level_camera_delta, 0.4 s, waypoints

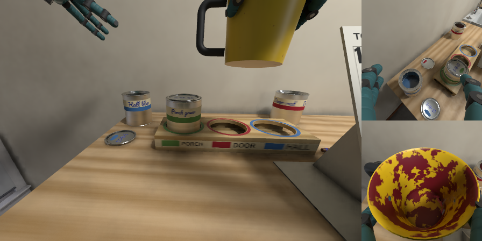R 149 -89 284, -15 67 73, 99 7 14, 112, tips 0 -62 146, 12 71 147, -12 64 146. L -206 -100 434, 63 61 47, 60 0 -80, 126, tips 0 75 145, 12 -74 147, -12 -74 147. Base. Head 28 22. Camera 214, 0 37 93, 100 0 0

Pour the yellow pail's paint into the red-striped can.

R431542473501475499485t500533499i500487504m500470501 L500500500 B500500500
